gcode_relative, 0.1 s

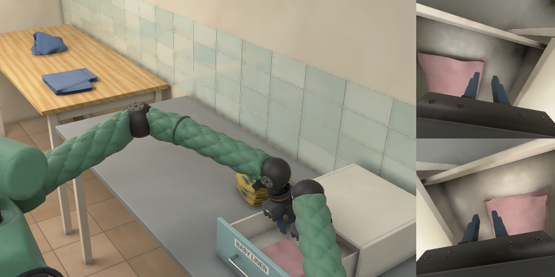R 826 -279 96, 29 4 -96, -96 4 -28, 28. L 830 -167 97, 28 -6 -96, 96 -4 28, 28. Base. Camera -100 -1030 1020, 53 72 -45, 81 -59 1

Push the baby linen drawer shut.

T1 G91 G1 X-0.9 Y-0.6 Z5.0
T2 G91 G1 X-0.3 Y0.2 Z4.3
